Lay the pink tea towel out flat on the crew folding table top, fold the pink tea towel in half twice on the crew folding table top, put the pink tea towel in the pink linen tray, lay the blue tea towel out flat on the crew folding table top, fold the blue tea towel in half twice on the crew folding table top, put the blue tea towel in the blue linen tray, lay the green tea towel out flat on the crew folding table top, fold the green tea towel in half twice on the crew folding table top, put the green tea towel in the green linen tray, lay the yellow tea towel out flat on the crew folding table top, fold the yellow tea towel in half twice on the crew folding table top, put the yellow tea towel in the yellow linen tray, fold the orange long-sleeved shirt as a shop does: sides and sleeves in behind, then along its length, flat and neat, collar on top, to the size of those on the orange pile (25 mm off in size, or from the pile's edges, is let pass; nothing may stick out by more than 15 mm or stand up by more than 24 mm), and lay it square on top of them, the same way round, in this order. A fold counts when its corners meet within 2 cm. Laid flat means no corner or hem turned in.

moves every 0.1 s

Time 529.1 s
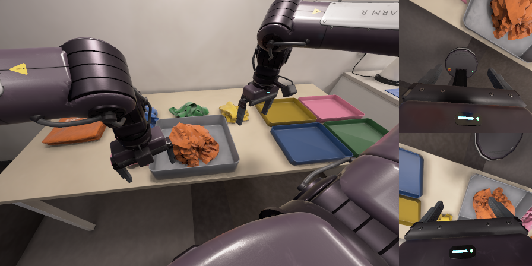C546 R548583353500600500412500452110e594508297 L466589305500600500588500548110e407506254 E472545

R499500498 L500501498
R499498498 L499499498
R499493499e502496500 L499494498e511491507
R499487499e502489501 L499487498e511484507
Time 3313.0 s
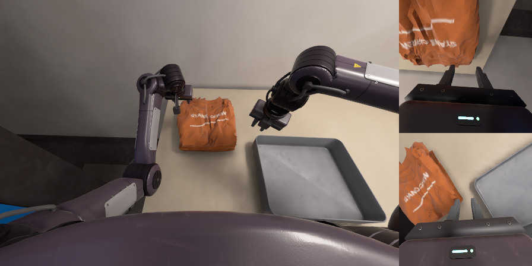C555 R558612339501596527585513449026e617538281 L480615379502588547400500505050e457607285 E500555

R501500494
hold
hold
hold
hold
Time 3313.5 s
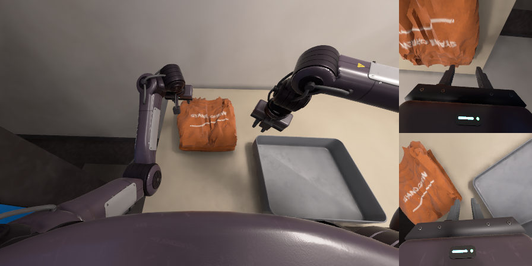C555 R558611338501597526584513448026e618537280 L480615379502589546400500505050e457606285 E500555

hold
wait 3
L497500498 B500500499
L492500497501499500500 B500499495
R499500499 L487501496501498500500 B501499490
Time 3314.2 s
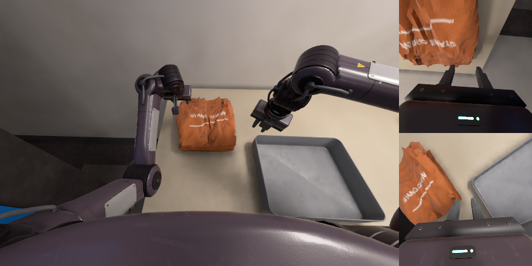C555 R558611338501597526584513448026e618537280 L478615378502588547400500504050e457607284 E500555

R499500499 L482501495500497500500 B502498486
L479501495500496500500 B502498483
L478500494500496500500 B502498482
L477501493500496500500 B502498482
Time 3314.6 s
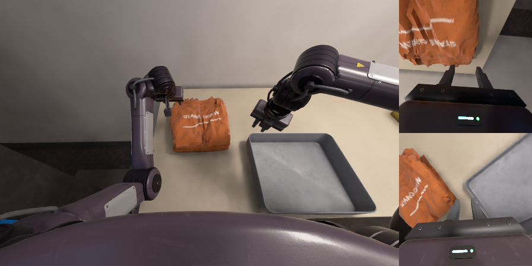C555 R558611338501597526584513448026e617537281 L469615376499588547400500498050e457609281 E500555

L479501493500497500500 B502498483
L483501494500497500500 B502498486
L488501496 B501498490
L493501498 B500499495
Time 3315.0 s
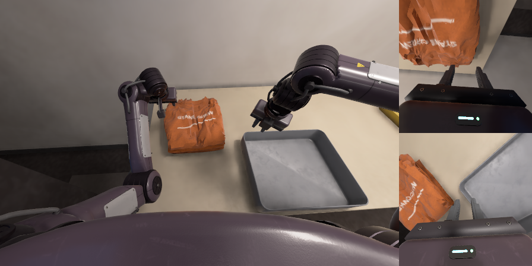C555 R558611338501597526584513448026e618537280 L463615374498588547400500495050e457610280 E500555

L497500498
hold
hold
hold
hold
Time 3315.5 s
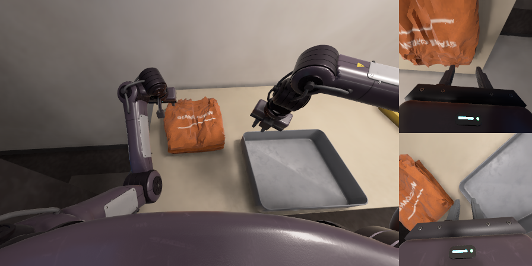C555 R558611338501597526584513448026e618537280 L463615374498588547400500495050e458610280 E500555

hold
E504499
E520498
E548495
E581492
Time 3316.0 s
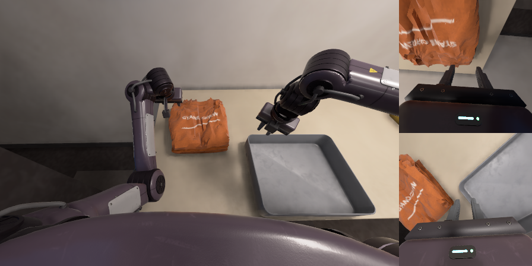C554 R566611333503597526580513442026e621537271 L473615377501588547400500503050e462610283 E504555

E611489
E634487
E647485
E648485
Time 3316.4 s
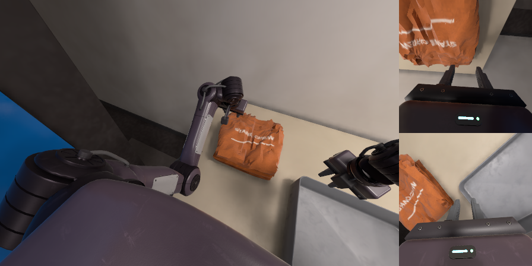C551 R607612285516597521539513409026e623538204 L549616370525588540415500553050e491611295 E535552

E636486
E614489
E583492
E549495
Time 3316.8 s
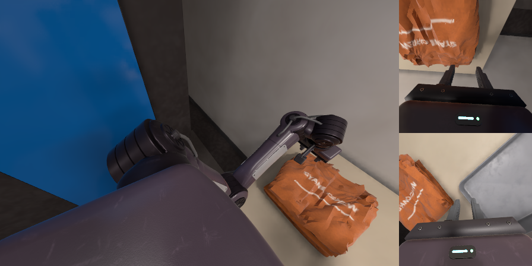C548 R618613223524597510488513402026e590539145 L612617325542588522454500589050e524612290 E565548

hold
hold
hold
hold
hold
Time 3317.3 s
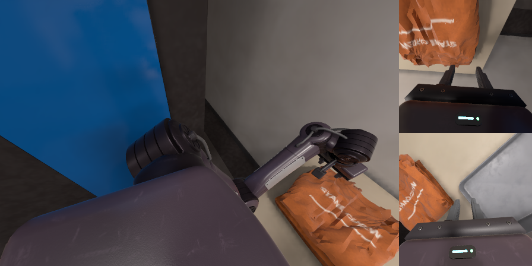C548 R617613214525597508480513403026e583539138 L619617316543588518461500592050e528612288 E570548

hold
E497500
E482502
E455505
E422508
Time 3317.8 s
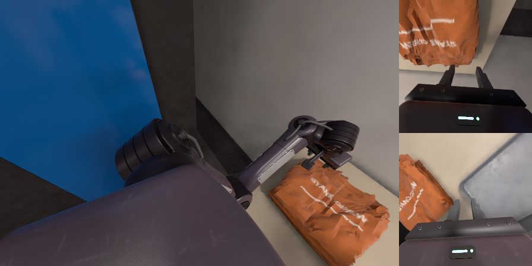C548 R619613227524597511490513401026e593539148 L609617329541588523451500587050e522612291 E564549

E391511
E368513
E354515
E352515
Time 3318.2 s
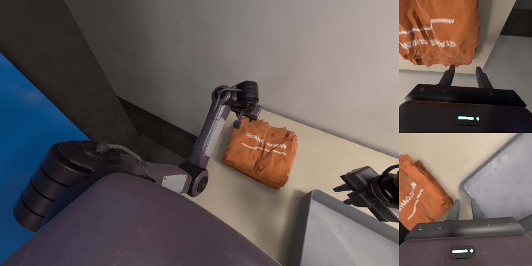C552 R603612292514597522545513412026e624538212 L540616373522588541412500547050e487611294 E531552

E362514
E383512
E413508
E448505
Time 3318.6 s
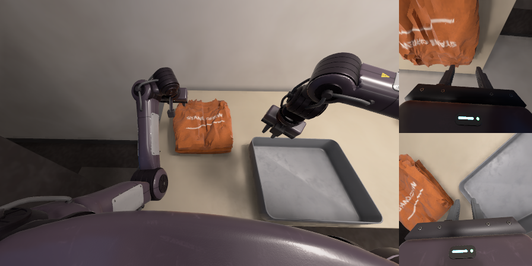C555 R563611335502597526581513443026e620537274 L470615376500588547400500500050e460610282 E503555

hold
hold
hold
hold
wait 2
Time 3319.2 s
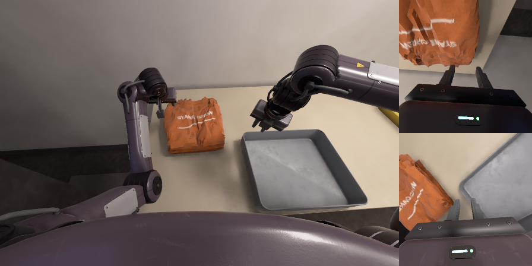C555 R558611338501597526584513448026e618537280 L462615374498588547400500495050e458610280 E500555

L498504498500500498500
L496508498500500496500
L493516498501500493500e493506493
L491523499501500491500e491509489
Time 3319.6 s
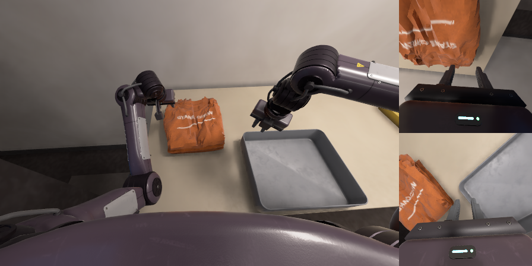C555 R558611338501597526584513448026e618537280 L461618374503588547400506495050e457612278 E500555

L488527498501500489500e494508490
L488527498501500488500e497505491
L491525498501500490500
L494522499501500492500
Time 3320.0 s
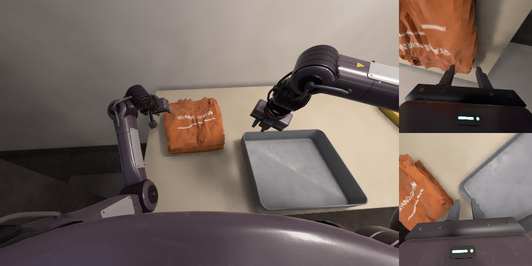C555 R558611338501597526584513448026e618537280 L457630374517586548403522495050e454615272 E500555

L497518499500500495500
L499514500
L500512500
L500512500
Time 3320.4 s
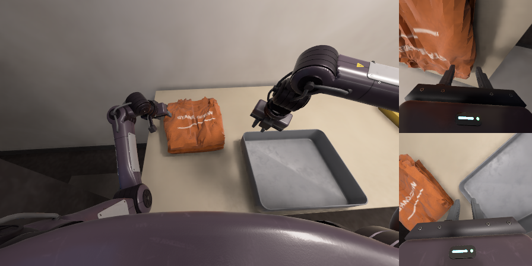C555 R558611338501597526584513448026e618537280 L456636374520585548404526495050e449617270 E500555

L500511500
L500511500
L500511500
L499511500
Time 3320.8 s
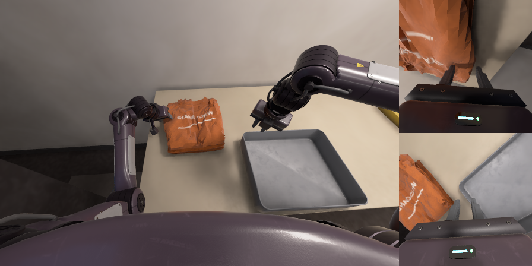C555 R558611338501597526584513448026e618537280 L457640374520585548404526495050e444618268 E500555

L500508500
hold
L500502499
L500501499
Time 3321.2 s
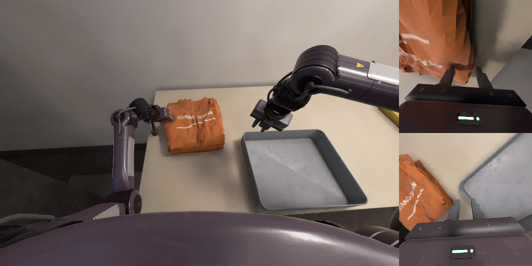C555 R558611338501597526584513448026e618537280 L457643375520585548404526495050e442618267 E500555

hold
hold
L500501499500500500492
hold
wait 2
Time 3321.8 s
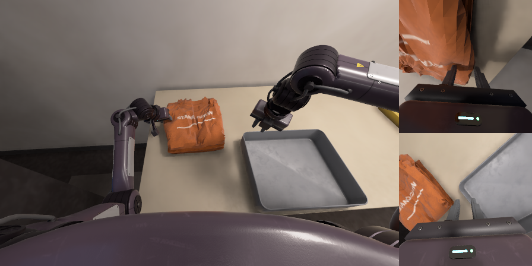C555 R558611338501597526584513448026e618537280 L457643375520585548404526495042e442618267 E500555

L499501499501500500491
hold
L499501499500500500500
hold
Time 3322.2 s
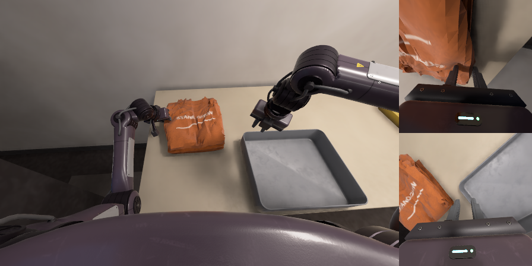C555 R558611338501597526584513448026e618537280 L457643375520585548404526495033e442618267 E500555

hold
L499500499500500500490
L499500499500500500490
hold
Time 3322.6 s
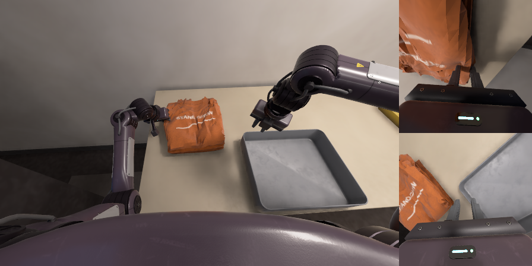C555 R558611338501597526584513448026e618537280 L457643375520585548404526495023e442618267 E500555

hold
L500501499500500500493
hold
L499501499500500500493
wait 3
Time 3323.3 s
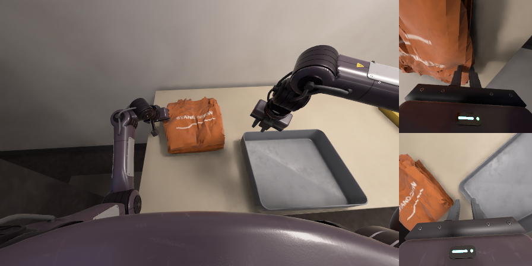C555 R558611338501597526584513448026e618537280 L457643375520585548404526495016e442618267 E500555

L500501500500500500492
hold
hold
L499500499500500500495
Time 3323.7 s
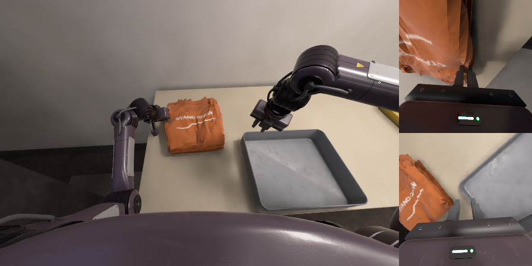C555 R558611338501597526584513448026e618537280 L457643375520585548404526495007e442618267 E500555

hold
hold
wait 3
L499502499
L499502500
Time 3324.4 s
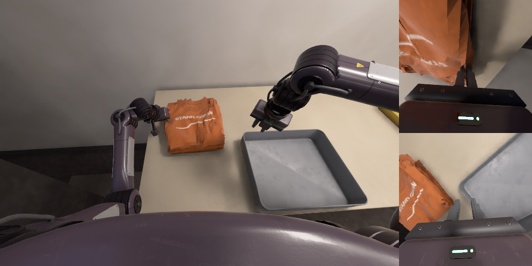C555 R558611338501597526584513448026e618537280 L457643375520585548404526495004e442618267 E500555

hold
hold
hold
L500499499
L501498499
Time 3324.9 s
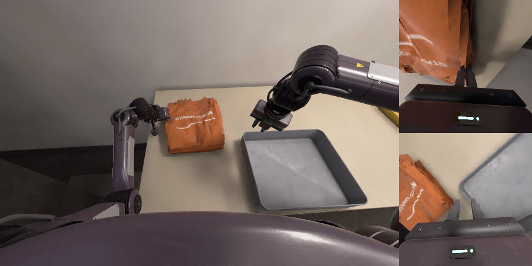C555 R558611338501597526584513448026e618537280 L457643375520585548404526495004e442618268 E500555

L501495499
L502492499
L502491499
L502491499
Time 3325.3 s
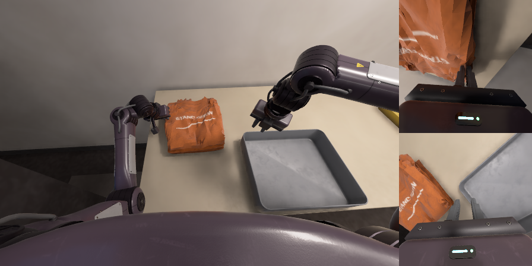C555 R558611338501597526584513448026e618537280 L458639375520585548404526495004e445618269 E500555

L504492500
L506493500
L507494500
L509495500
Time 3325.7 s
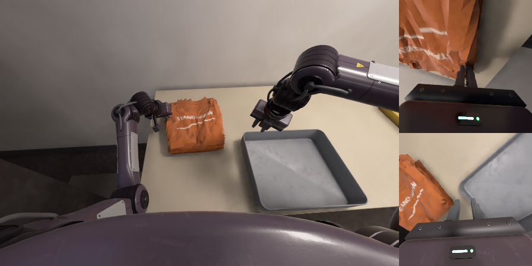C555 R558611338501597526584513448026e618537280 L461636375520585548404526495004e448617270 E500555

L510496500
L509497499
L507499499
L506501500
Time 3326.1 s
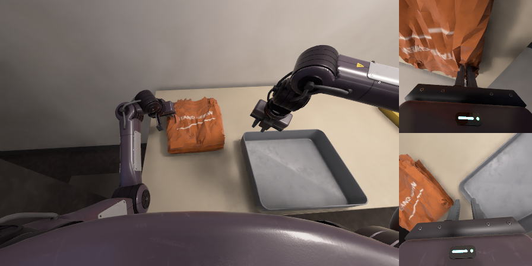C555 R558611338501597526584513448026e618537280 L465635375520585548403526495004e449616271 E500555

L505504500
L503507499
L502508498501500499500
L501508499
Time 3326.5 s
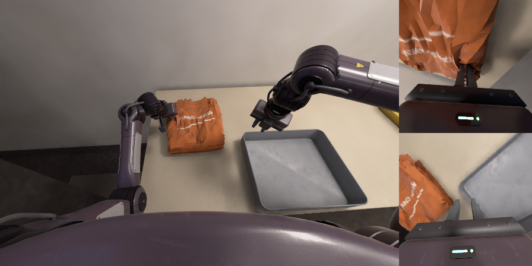C555 R558611338501597526584513448026e618537280 L466637375521585548404526495004e446617270 E500555

L499508499e498501499
L497507499
L495506499
L492505499
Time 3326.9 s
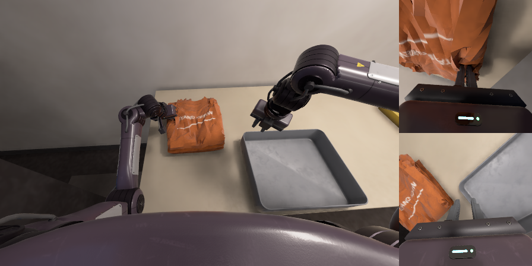C555 R558611338501597526584513448026e618537280 L465640375521585549404526495004e444618269 E500555

L491504499
L492504499
L495503499
L497502499
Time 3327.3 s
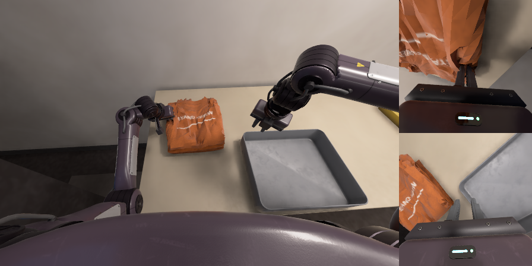C555 R558611338501597526584513448026e618537280 L462641375521585549404526495004e443618268 E500555

hold
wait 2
L500500499500500500515
L500500499500500500504
L499501499500500500509
